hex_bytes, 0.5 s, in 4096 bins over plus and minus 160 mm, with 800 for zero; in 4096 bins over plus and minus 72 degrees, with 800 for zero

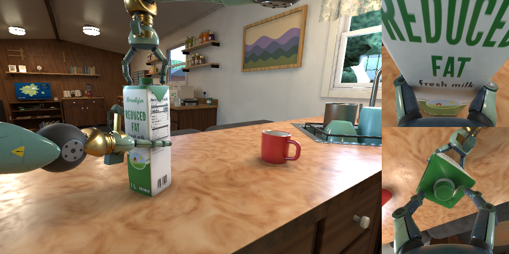R -91 -16 403, 0 100 0, -100 0 -7, 54, tips 0 -34 96, 0 31 97. L -90 110 401, 52 17 84, 85 0 -52, 83, tips 0 51 95, 0 -49 96. Camera 1138, 0 20 98, 100 0 0

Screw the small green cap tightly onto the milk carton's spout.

8008027F980080080053080081D80A8008008008008008008008008000008007D9813800800800
